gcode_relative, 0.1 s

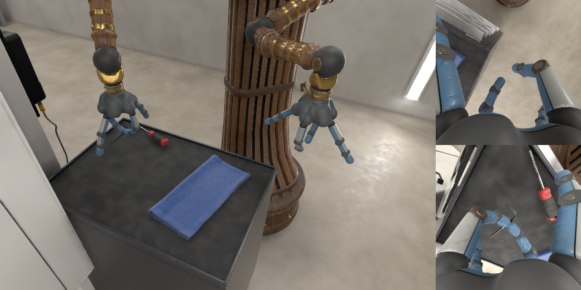R 220 -731 958, 0 0 -100, 75 66 0, 0, tips 0 -8 162, 122 0 174, 0 10 162, -122 0 174. L 540 -189 1021, 0 0 -100, -50 86 0, 30, tips 0 25 179, 144 0 159, 0 -25 179, -145 0 159. Camera 1118 -718 1647, -70 27 -66, 35 94 2

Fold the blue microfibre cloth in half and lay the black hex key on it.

T1 G91 G1 X12.0 Y9.1 Z2.6 A0.0 B0.0 C4.1 S0.0
T2 G91 G1 X0.0 Y-0.1 Z0.0 A0.0 B0.0 C0.0 S30.0
